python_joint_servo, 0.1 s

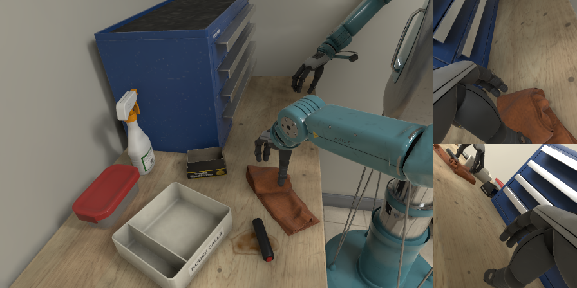R joints 65 49 -108 100 2 4 58, 405 -94 62, 15 36 -92, 36 85 39, 51, tips 15 14 124, 21 79 125, 4 79 125. L joints -28 57 4 120 57 -43 -21, 321 346 55, 7 8 -99, -78 63 -1, 80, tips 15 2 124, 21 -92 125, 4 -95 125. Torso joints 466. Base. Camera 95 837 512, 51 -64 -57, -82 -57 -9
right.servo_j([1.137, 0.852, -1.880, 1.754, 0.028, 0.068, 1.013])
right.gripper.move(0.051)
right.move_thumb(0.015, 0.014, 0.124)
right.move_index(0.021, 0.079, 0.125)
right.move_middle(0.004, 0.079, 0.125)
left.servo_j([-0.491, 1.001, 0.065, 2.092, 0.997, -0.754, -0.366])
left.gripper.move(0.080)
left.move_thumb(0.015, 0.002, 0.124)
left.move_index(0.021, -0.092, 0.125)
left.move_middle(0.004, -0.095, 0.125)
torso.move(0.466)
base.move(0.000, 0.000, 0.000)

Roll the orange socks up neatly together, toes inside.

right.move_thumb(0.015, 0.013, 0.124)
right.move_index(0.021, 0.079, 0.126)
right.move_middle(0.004, 0.080, 0.126)
left.servo_j([-0.531, 1.019, 0.077, 2.076, 1.052, -0.702, -0.432])
left.gripper.move(0.073)
left.move_thumb(0.015, -0.004, 0.125)
left.move_index(0.021, -0.088, 0.126)
left.move_middle(0.004, -0.092, 0.125)
base.move(0.000, 0.000, -0.001)
